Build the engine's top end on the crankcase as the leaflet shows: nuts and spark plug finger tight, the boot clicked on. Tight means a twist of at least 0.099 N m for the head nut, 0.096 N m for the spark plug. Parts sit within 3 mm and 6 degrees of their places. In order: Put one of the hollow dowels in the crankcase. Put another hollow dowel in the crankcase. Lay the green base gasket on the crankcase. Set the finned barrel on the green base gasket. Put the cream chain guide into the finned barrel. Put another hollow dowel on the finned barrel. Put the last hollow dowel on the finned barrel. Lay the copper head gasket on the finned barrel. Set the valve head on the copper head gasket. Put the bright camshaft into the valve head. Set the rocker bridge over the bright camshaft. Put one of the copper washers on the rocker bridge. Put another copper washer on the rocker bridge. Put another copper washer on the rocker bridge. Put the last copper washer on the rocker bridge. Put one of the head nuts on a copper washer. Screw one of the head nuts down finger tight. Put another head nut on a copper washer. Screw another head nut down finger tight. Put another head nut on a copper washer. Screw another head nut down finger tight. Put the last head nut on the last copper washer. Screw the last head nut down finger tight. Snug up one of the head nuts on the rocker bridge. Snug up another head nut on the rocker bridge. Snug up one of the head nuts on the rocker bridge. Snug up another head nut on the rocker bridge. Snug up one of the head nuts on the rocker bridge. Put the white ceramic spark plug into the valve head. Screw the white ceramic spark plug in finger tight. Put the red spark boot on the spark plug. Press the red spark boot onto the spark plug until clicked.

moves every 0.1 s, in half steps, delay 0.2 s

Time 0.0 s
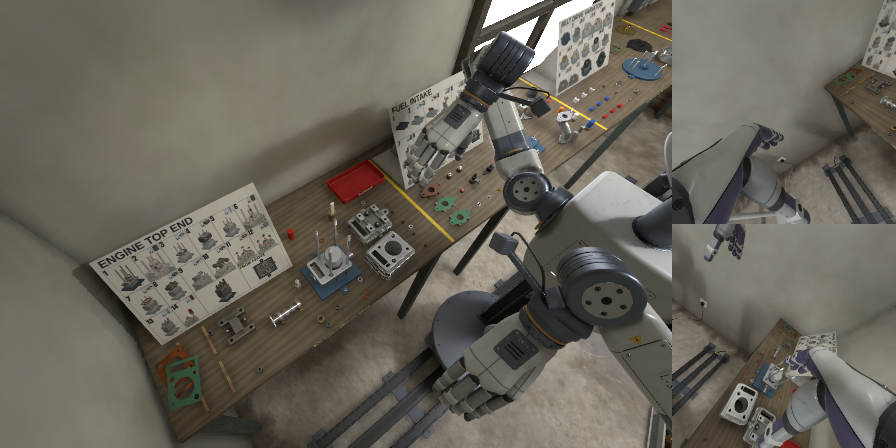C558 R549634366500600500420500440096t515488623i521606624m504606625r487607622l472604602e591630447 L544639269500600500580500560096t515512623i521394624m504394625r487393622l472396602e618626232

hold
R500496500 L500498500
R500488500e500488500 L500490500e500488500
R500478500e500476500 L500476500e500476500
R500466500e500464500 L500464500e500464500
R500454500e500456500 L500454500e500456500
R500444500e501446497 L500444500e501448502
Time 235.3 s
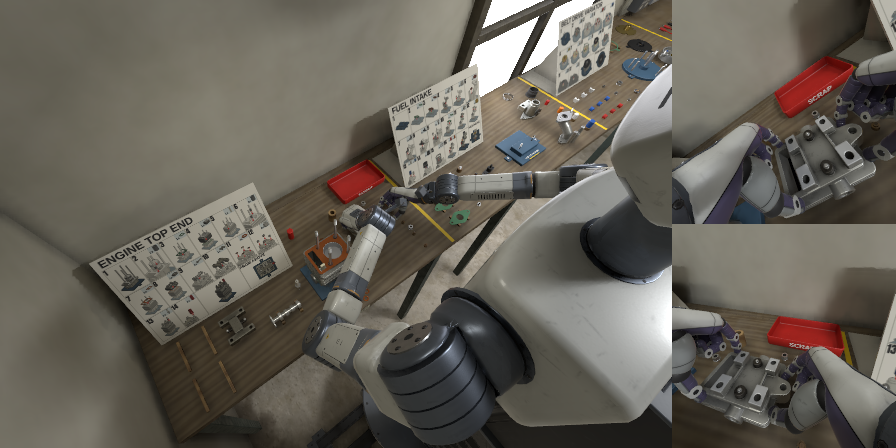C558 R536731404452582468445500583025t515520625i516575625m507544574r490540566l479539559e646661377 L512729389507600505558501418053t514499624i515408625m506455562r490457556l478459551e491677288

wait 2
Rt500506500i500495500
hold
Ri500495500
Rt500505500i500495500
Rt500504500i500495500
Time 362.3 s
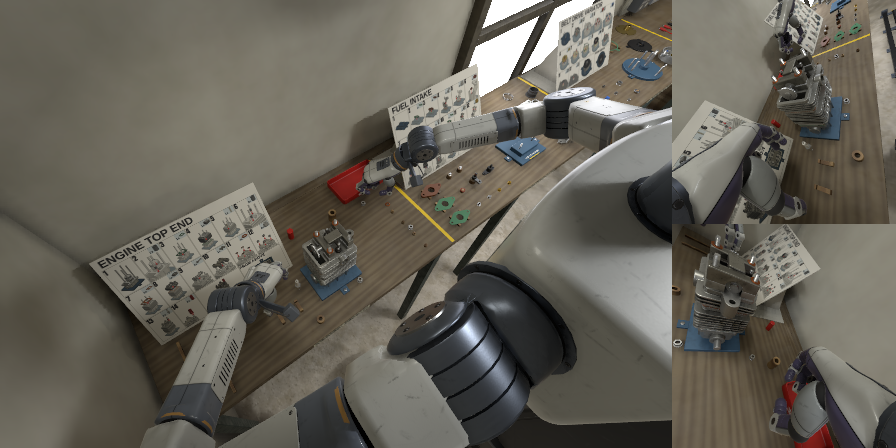C558 R524703401500600500400500505014t517526607i517567608m506544574r490540566l479539559e625626398 L456697321500600500478500403082t515502624i524405625m506405625r490460566l479461559e448612225

R543580548
R540580545
R537580539
R529574530
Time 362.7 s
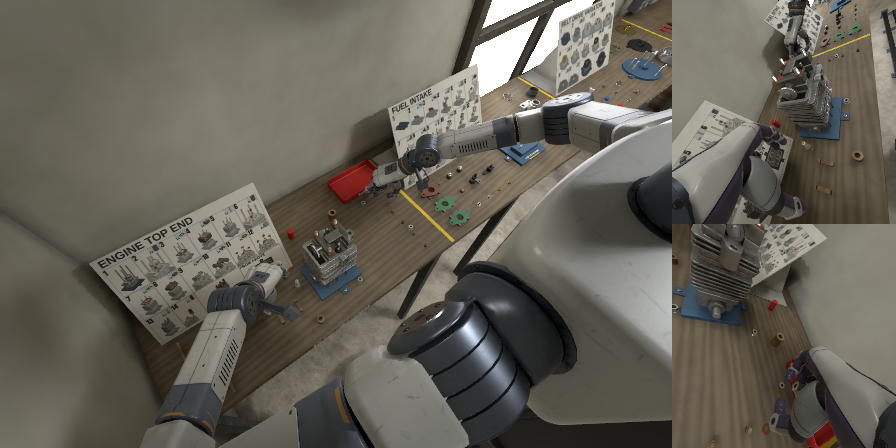C558 R532718411500600500400500505014t517526607i517567608m506544574r490540566l479539559e625628397 L456697321499600500478500403082t515502624i524405625m506405625r490460566l479461559e448612225

R521566522
R514552514
R510538510
R504522507
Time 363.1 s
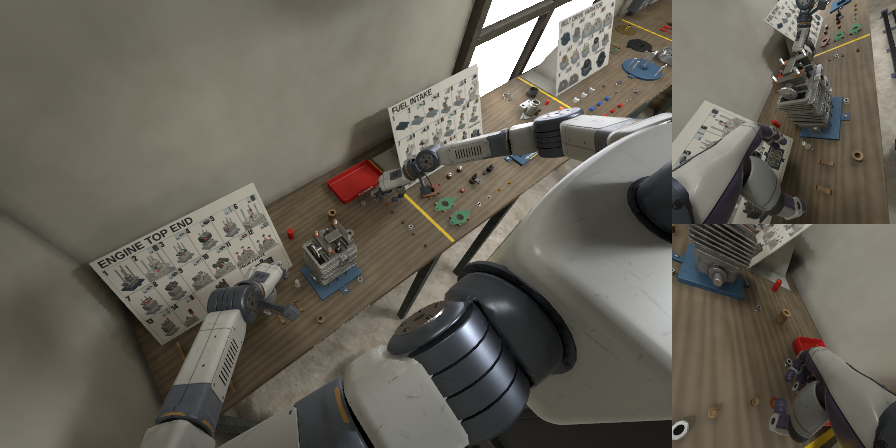C558 R538732417500600500400500505014t517526607i517567608m506544574r490540566l479539559e623636392 L456697321499600500478500403082t515502624i524405625m506405625r490460566l479461559e448612225

R504514504
hold
R500504500
hold
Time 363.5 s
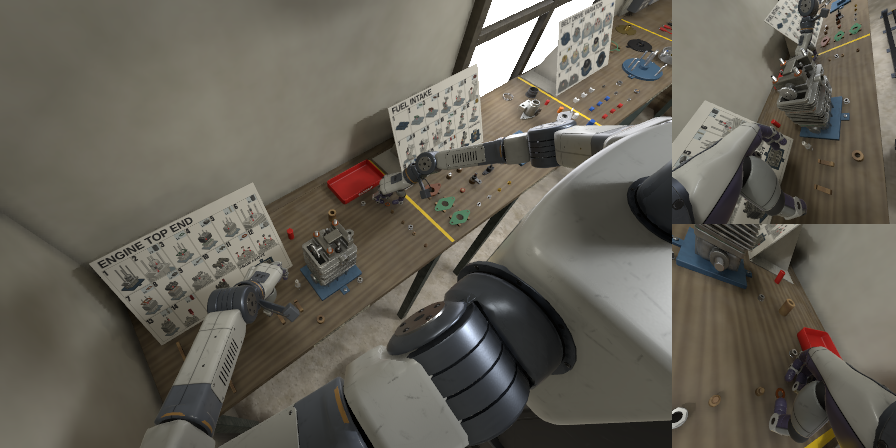C558 R539738419500600500400500505014t517526607i517567608m506544574r490540566l479539559e621640389 L456697321500600500478500403082t515502624i524405625m506405625r490460566l479461559e448612225

hold
hold
R500502500
R501504501
R501508501
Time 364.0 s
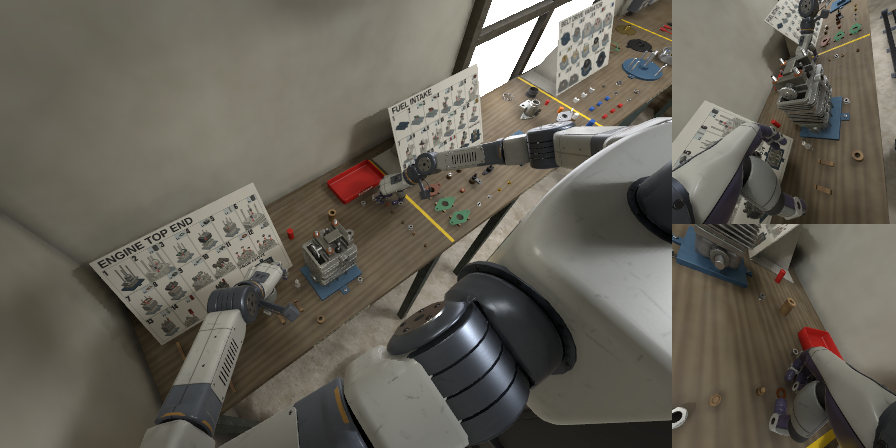C558 R539738418500600500400500505014t517526607i517567608m506544574r490540566l479539559e620640389 L456697321500600500478500403082t515502624i524405625m506405625r490460566l479461559e448612225

R501508501
R500508500
R500508500
R500508500
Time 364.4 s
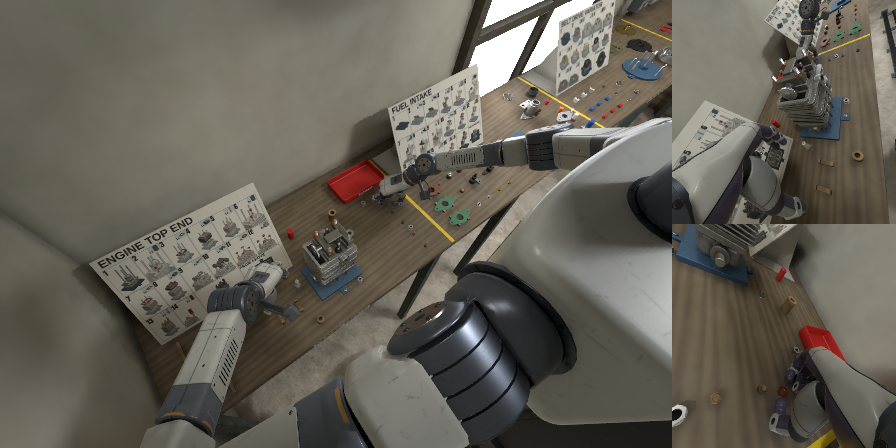C558 R539739419500600500400500505014t517526607i517567608m506544574r490540566l479539559e620641388 L456697321500600500478500403082t515502624i524405625m506405625r490460566l479461559e448612225

R499506499
hold
R500502500
hold
